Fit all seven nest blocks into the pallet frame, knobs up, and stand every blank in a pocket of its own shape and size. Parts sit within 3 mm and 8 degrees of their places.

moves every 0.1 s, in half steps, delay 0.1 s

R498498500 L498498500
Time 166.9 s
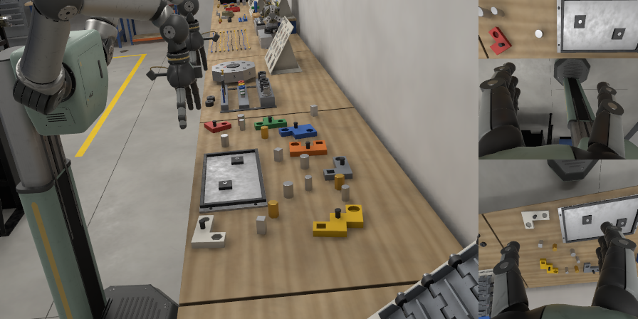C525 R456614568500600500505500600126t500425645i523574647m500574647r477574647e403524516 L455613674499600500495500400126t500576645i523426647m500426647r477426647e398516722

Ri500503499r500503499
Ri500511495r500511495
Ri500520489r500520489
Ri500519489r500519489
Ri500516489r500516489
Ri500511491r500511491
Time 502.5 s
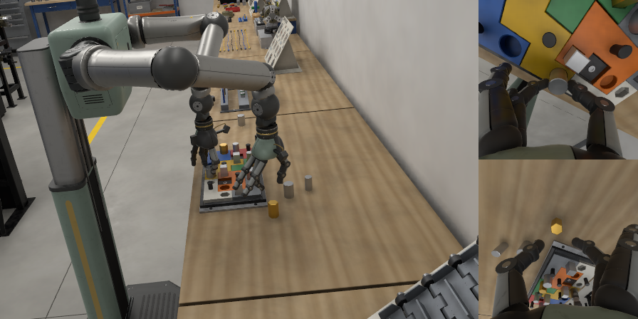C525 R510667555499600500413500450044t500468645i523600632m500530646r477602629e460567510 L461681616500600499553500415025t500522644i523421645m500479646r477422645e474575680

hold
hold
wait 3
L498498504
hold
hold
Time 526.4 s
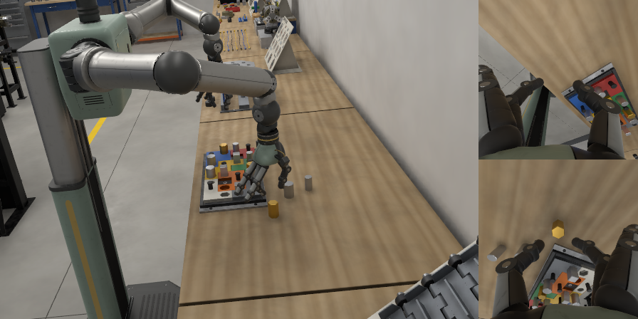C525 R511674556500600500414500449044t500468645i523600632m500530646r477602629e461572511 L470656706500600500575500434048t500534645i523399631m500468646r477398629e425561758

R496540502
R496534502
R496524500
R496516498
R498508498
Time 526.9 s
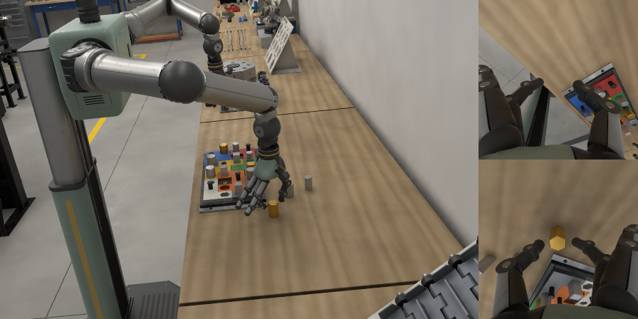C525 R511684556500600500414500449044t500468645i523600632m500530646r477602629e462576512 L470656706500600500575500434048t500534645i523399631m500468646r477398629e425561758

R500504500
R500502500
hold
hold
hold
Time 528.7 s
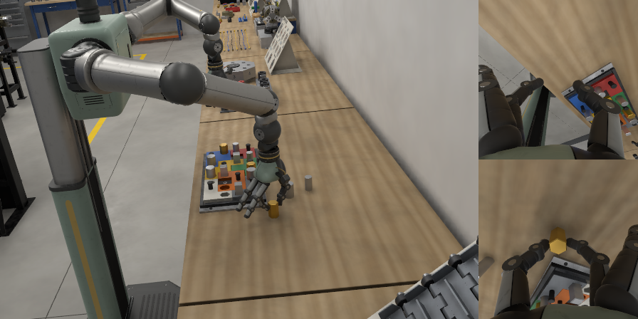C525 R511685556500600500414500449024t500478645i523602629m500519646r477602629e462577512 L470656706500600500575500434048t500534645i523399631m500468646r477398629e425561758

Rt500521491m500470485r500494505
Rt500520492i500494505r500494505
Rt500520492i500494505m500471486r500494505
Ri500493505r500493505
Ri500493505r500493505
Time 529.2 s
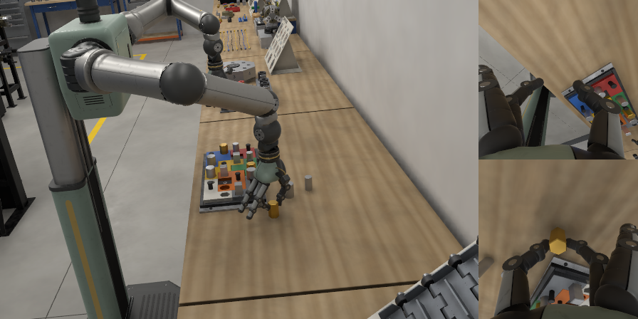C525 R511686556500600500414500449021t500479644i523593637m500518646r477593637e462577512 L470656706500600500575500434048t500534645i523399631m500468646r477398629e425561758

Ri500494504
Ri500494503r500495503
hold
R498496500i500496502
Ri500495503r500497501
hold
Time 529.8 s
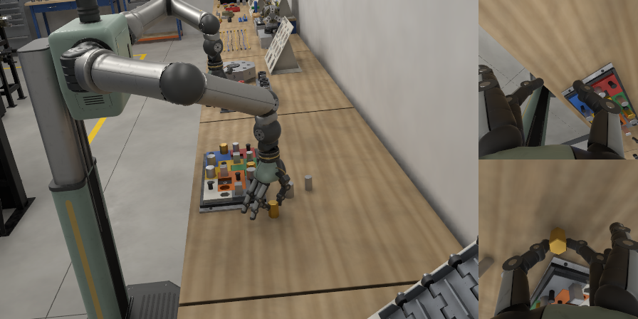C525 R511685556500600500414500449021t500479644i523584642m500518646r477585642e462577512 L470656706500600500575500434048t500534645i523399631m500468646r477398629e425561758

Rr500497502
Ri500499500r500496502
hold
R496494500r500499500
R496492500i500498501r500499500
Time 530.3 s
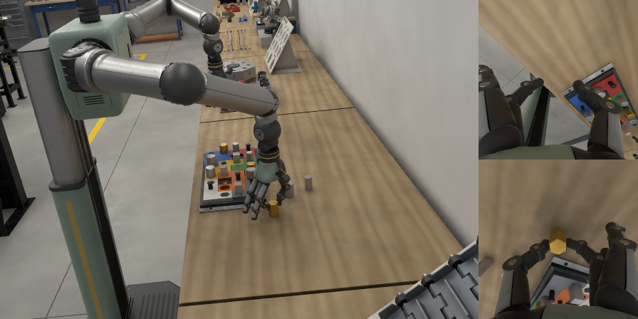C525 R511685556500600500414500449021t500479644i523580644m500518646r477580645e462577512 L470656706500600500575500434048t500534645i523399631m500468646r477398629e425561758

R498488500r500498501
R498482500
R498478500
R498472498500496500500
R498466498500490500500
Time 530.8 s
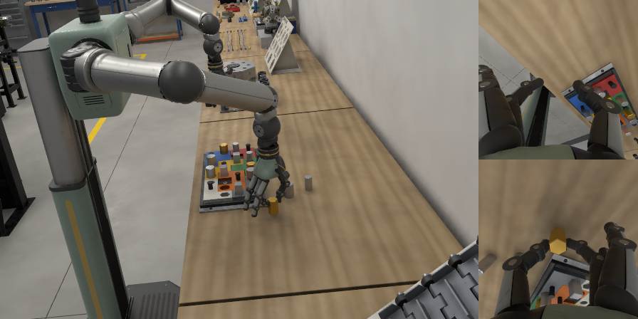C525 R511682556500600500414500449021t500479644i523578645m500518646r477578645e462575511 L470656706500600500575500434048t500534645i523399631m500468646r477398629e425561758

R498460500500486500500
R498456500500480500500e500472502
R496454498500476500500e500468504
R490454503500476500500
R481458514500476500500
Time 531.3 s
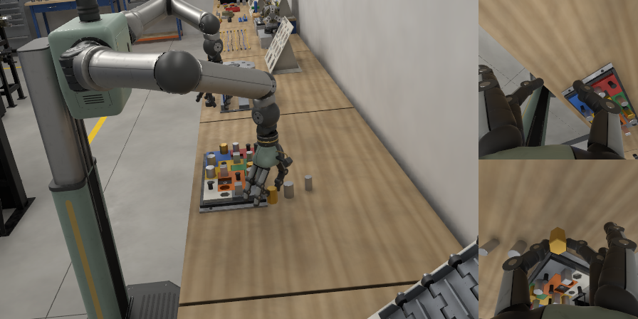C525 R510671556500600500424500435021t500479644i523578645m500518646r477578645e460567510 L470656706500600500575500434048t500534645i523399631m500468646r477398629e425560758

R472468521500476500500
R464480523500476500500
R458490526500476500500
R458494528500476500500
R460496530500476502500
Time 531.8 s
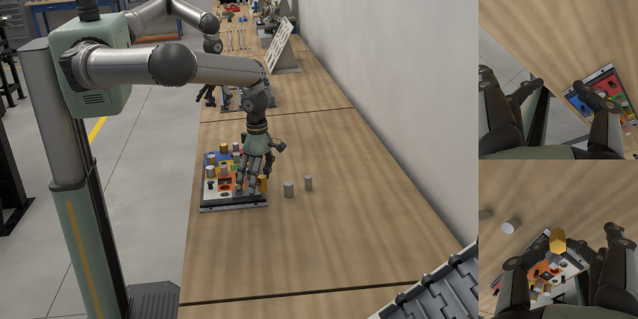C525 R502665562501600500441500419021t500480644i523578645m500518646r477578645e459565509 L470656706500600500575500434048t500534645i523399631m500468646r477398629e425560758

R462498529500476502500
R460498530500476500500
R456496528500476500500
R454496528500476500500
R458498530500478500500
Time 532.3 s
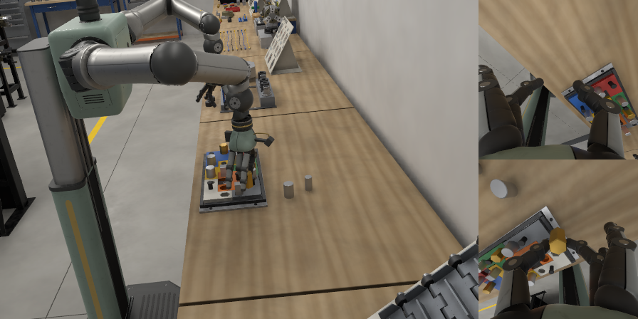C525 R491665570500600500461500408021t500480644i523578645m500518646r477578645e460564510 L470656706500600500575500434048t500534645i523399631m500468646r477398629e425560758

R460500530500476500500
R462498527500476500500
R462496527500476500500e509492515
R460498528500476500500e512492519 Le502498498
R462504523500476502500
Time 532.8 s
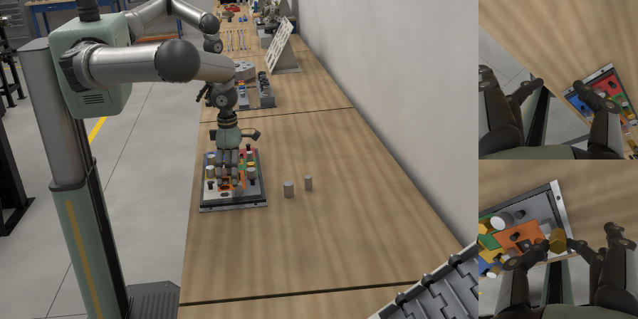C525 R481666578501600499483500402021t500480644i523578645m500518646r477578645e463563514 L470656706500600500575500434048t500534645i523399631m500468646r477398629e425561758

R468514521502476502500
R475526514500478500500
R487530507500480500500 L498498498
R492528503500486500500
R496524498500492500500
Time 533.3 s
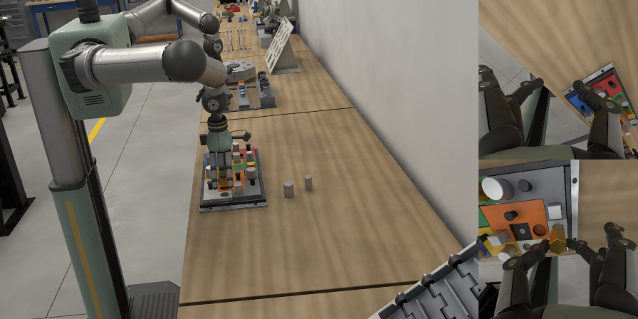C525 R475672582500600499503500400021t500480644i523578645m500518646r477578645e465567518 L470656706500600500575500434048t500534645i523399631m500468646r477398629e425560758

R496518498
R498516500
R498510500
R496506500
hold
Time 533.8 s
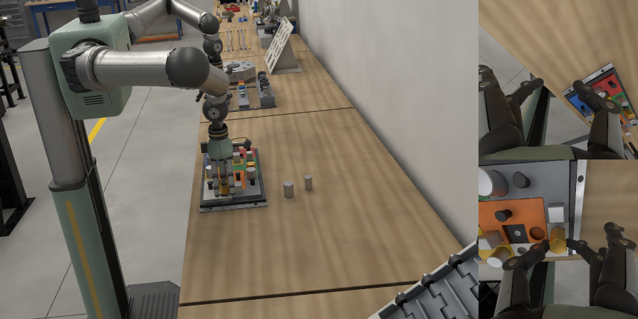C525 R474677582500600499505499400021t500480644i523578645m500518646r477578645e466570518 L470656706500600500575500434048t500534645i523399631m500468646r477398629e425560758

hold
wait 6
R498498498
R498500496
R498502496500502498500
R498502498
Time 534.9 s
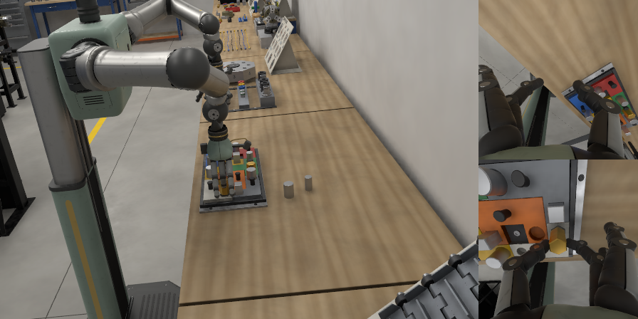C525 R474677582500600499505499400021t500480644i523578645m500518646r477578645e466571518 L470656706500600500575500434048t500534645i523399631m500468646r477398629e425560758

R496502500
R498504500
R498506498
R498508498
R498508498
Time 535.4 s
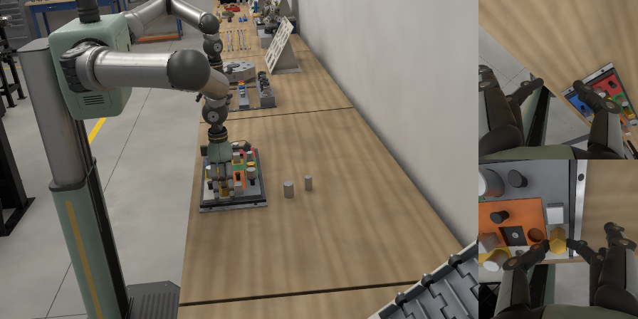C525 R474679582501600499504499400021t500480644i523578645m500518646r477578645e466572518 L470656706500600500575500434048t500534645i523399631m500468646r477398629e425560758

R498508498
R498506498
R496506498
R496504498
hold
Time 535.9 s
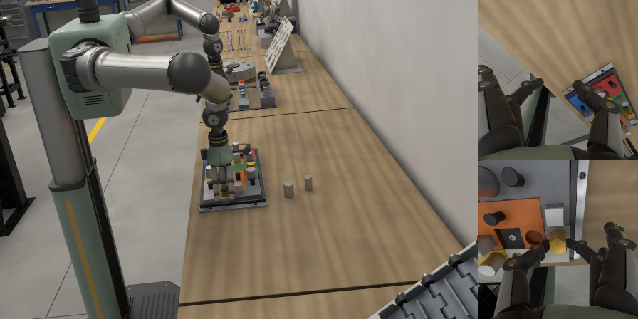C525 R474682582501600499504499400021t500480644i523578645m500518646r477578645e466573519 L470656706500600500575500434048t500534645i523399631m500468646r477398629e425560758

R498498498
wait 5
Rt500512496m500481493
Rt500502499m500497499
Rt500499500m500501500
hold
Rt500499500
Rm500500499
Rt500496500m500504500
Rt500491500i500511494m500510500r500511494
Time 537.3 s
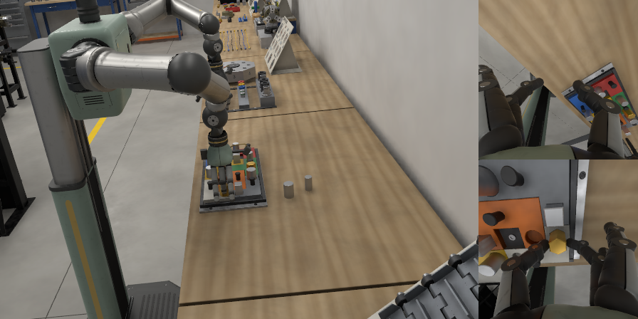C525 R474681582501600499504499400027t500476644i523578645m500521646r477578645e466573518 L470656706500600500575500434048t500534645i523399631m500468646r477398629e425560758

Rt500487500i500517490m500512500r500517490
Rt500492500i500518488m500509500r500518488
Ri500513491r500513491
Ri500509493r500509493
Rm500501501r500506496
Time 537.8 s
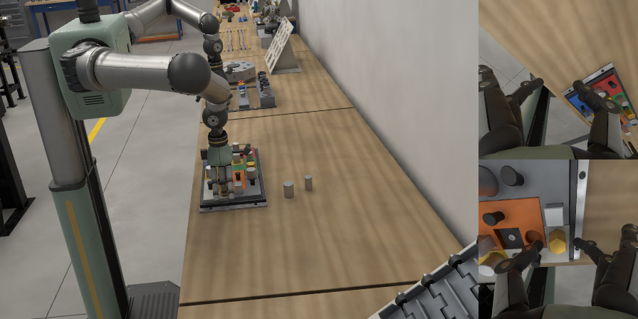C525 R474681582501600499504499400049t500466644i523599632m500532646r477599632e466573518 L470656706500600500575500434048t500534645i523399631m500468646r477398629e425560758

Ri500503497
R498496498
R500488498
R500472498r500502498
R500452498500502500500r500502498
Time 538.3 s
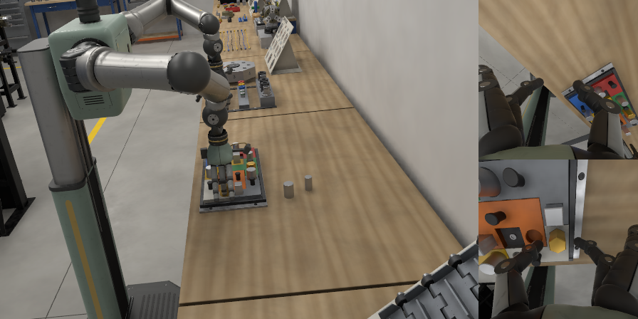C525 R474679582501600499504499400050t500466644i523602629m500533647r477601631e466572518 L470656706500600500575500434048t500534645i523399631m500468646r477398629e425560758

R514444499500510500500
R548450502500522500500
R576468501500530502500
R590488500500534502500
R594502500500536500500
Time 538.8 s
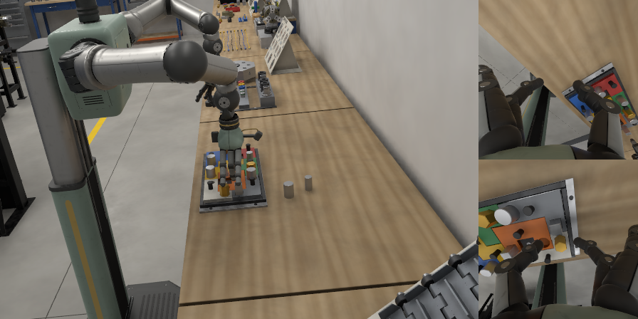C525 R489669582500600499483499401050t500466644i523602629m500533647r477601631e466567519 L470656706500600500575500434048t500534645i523399631m500468646r477398629e425560758

R592504500502536500500e519502534
R592500500502536500500
R593496506500536498500
R589504508500536498500
R583520503500534498500
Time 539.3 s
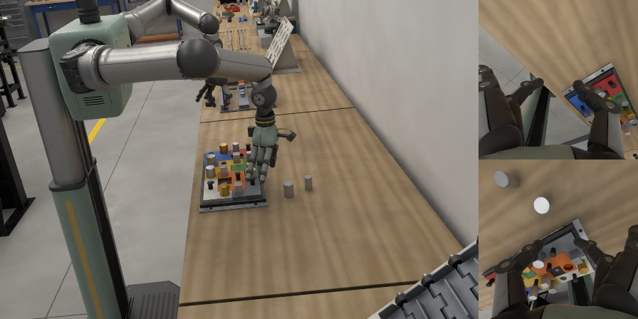C525 R515670583499600500451500413050t500466644i523602629m500533647r477601631e472568531 L470656706500600500575500434048t500534645i523399631m500468646r477398629e425560758

R568534496500534498500
R538550495500530498500
R510550495500522498500
R498536498500512498500
R496518500
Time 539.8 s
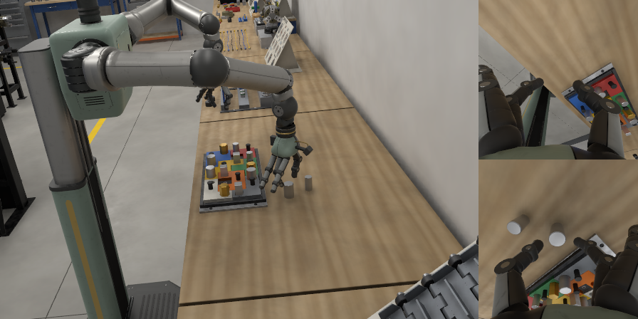C525 R525681583499600500432500427050t500466644i523602629m500533647r477601631e475577538 L470656706500600500575500434048t500534645i523399631m500468646r477398629e425560758

R496508500500500500500
hold
hold
hold
R498500498500500498500
R498504498
